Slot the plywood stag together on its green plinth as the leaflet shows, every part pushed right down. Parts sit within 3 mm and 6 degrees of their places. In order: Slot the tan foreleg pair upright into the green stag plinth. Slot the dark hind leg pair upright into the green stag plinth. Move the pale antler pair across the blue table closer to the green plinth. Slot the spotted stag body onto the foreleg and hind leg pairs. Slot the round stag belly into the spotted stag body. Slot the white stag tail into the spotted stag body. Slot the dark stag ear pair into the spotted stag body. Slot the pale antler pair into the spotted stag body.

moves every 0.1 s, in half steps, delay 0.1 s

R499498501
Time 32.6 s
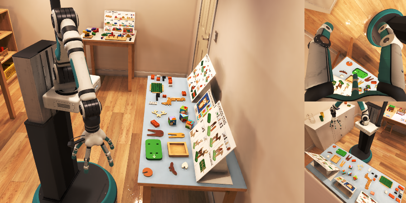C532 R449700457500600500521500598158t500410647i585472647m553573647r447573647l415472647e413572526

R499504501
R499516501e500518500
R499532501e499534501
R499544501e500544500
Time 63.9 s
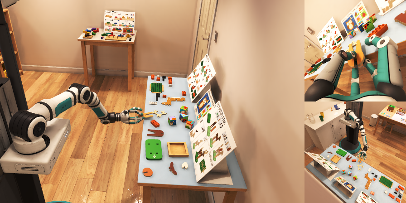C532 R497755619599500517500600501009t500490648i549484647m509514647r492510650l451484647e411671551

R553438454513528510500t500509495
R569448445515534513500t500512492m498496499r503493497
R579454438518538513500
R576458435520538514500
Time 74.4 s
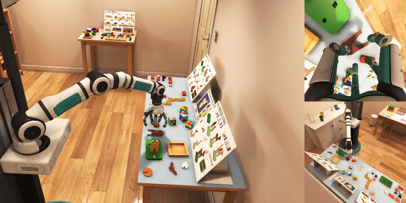C532 R520742578500600500506500600051t500473646i560480647m521530647r478530647l440480647e443643520

Rt500483501i515495497m506508500r494508500l485495497
Rt500486501i515495497m505507500r494508500l485495497
Ri515495496l485495496
Ri515495495l485495495
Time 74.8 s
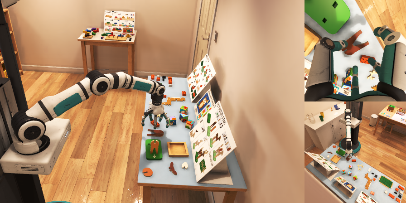C532 R520742578500600500506500600078t500455647i578475644m528538647r472539647l422475645e443643520

Ri515495494l485495494
Ri513496494l486496494
Ri510497495l489497495
Ri508498496l492497496
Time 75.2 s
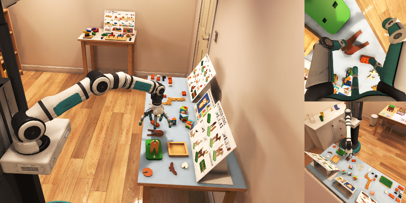C532 R520742578500600500506500600081t500453647i595469638m528540647r470541647l405469638e443643520

R499500499i503499499
R499518499i502499499l497499498
R500536497i502499499l497499499
R500550497
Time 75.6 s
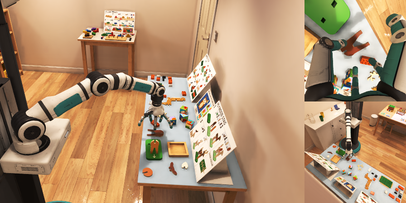C532 R520746578500600500506500600081t500453647i600467636m528540647r470541647l398467635e444645520

R499554496l498499499
R499546496499500499500i502499499l497499498
R499534499l497499498
R496522499i502500499
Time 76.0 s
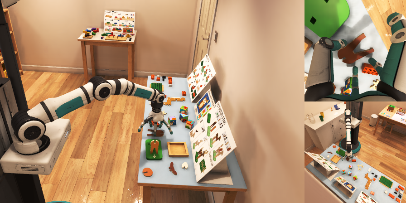C532 R520757578500600499506501600081t500453647i602467635m528540647r470541647l394465633e445652521

R497512497i502500499l498500499
Rl498500499
Ri502499499
Ri502499499l498499499
